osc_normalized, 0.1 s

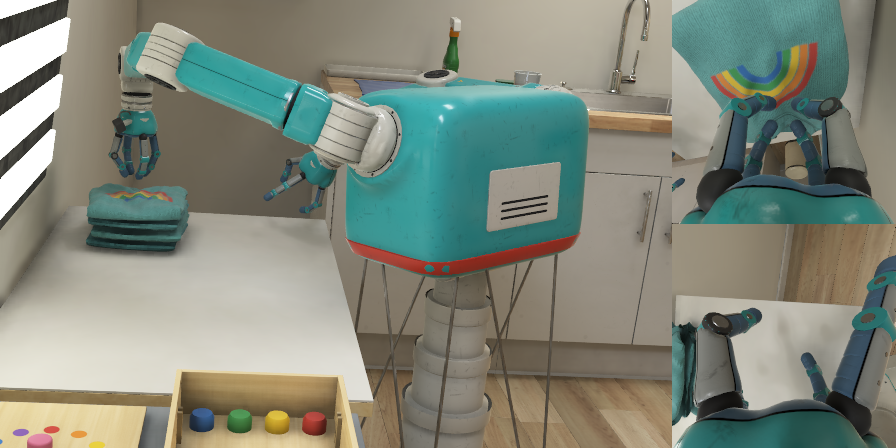R 484 19 812, 66 12 -74, -73 -15 -67, 66, tips 0 -40 123, 96 0 108, 0 39 123, -97 0 108. L 576 361 872, -1 1 -100, 11 99 1, 26, tips 0 20 123, 21 0 123, 0 -20 123, -20 0 123. Base. Camera -1110 1321 1343, 72 -64 -28, -65 -76 8

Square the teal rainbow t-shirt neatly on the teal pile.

[0.000, 0.000, 0.000, 0.000, 0.000, 0.000, -0.05, 0.000, 0.000, 0.000, 0.000, 0.000, 0.000, 0.000, 0.000, 0.000, 0.000, 0.000, 0.000, 0.010, 0.025, -0.008, -0.001, 0.001, 0.020, 0.58, 0.000, 0.000, 0.000, 0.000, 0.000, 0.000, 0.000, 0.000, 0.000, 0.000, 0.000, 0.000, 0.000, 0.000, 0.000]
